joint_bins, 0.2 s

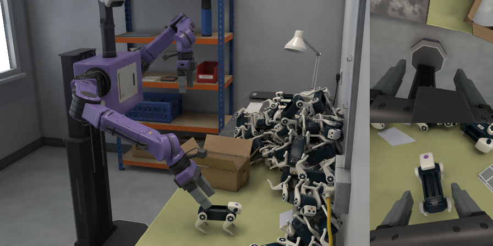R joints 93 67 67 60 106 45 -38, 649 -565 862, 61 8 -79, 13 -99 0, 73. L joints 133 22 72 104 98 99 -137, 398 16 1069, 0 0 -100, 0 -100 0, 94. Torso joints 703. Camera 985 -1773 1512, -30 90 -31, 95 31 -3

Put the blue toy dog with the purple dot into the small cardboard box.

113 112 135 103 144 128 112 188 128 128 128 128 128 128 128 255 128
